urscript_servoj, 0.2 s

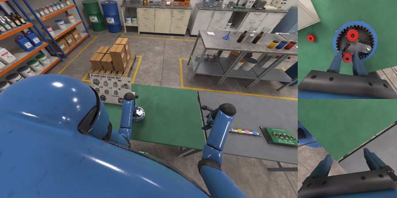R joints -4 21 94 3 -112 97, 561 -170 210, 6 6 -100, 100 -2 6, 94. L joints 29 -1 105 0 -104 145, 382 385 109, 0 0 -100, -10 -100 0, 34. Torso joints 811. Base. Camera 92 39 907, 50 31 -81, 53 -85 0
servoj([-0.0697, 0.3691, 1.6429, 0.0577, -1.9465, 1.6857]) # right
rq_move(0) # right
servoj([0.5102, -0.0201, 1.8347, 0.0008, -1.8176, 2.5326]) # left
rq_move(163) # left
set_torso([0.811])
set_base([0.000, 0.000, 0.0000])

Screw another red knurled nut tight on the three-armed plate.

servoj([0.5100, -0.0190, 1.8356, 0.0008, -1.8199, 2.5247]) # left
rq_move(195) # left
